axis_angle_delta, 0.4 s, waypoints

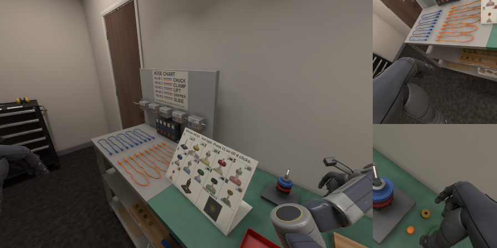R 540 -597 114, 16 20 -97, 79 -62 0, 47, tips 15 4 124, 15 89 125, 7 43 74, -10 40 66, -21 39 60. L 429 341 332, 0 0 -100, -100 0 0, 96, tips 15 12 123, 21 -106 124, 4 -106 125, -13 -107 122, -28 -104 102. Base. Camera 126 -9 595, 93 -9 -37, -9 -100 0

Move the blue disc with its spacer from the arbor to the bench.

right position: 8.5 9.1 8.2; rotation: 0.85 0.29 0.44 0.2; gripper: 4.7; thumb: 0.0 -0.1 0.0; index: 0.0 0.0 0.0; middle: 0.0 0.0 0.0; ring: -0.1 0.0 0.0; little: 0.0 0.0 0.0
left position: 0.0 0.0 0.0; rotation: -0.58 -0.81 -0.02 0.1
base: 0.0 0.0 0.0
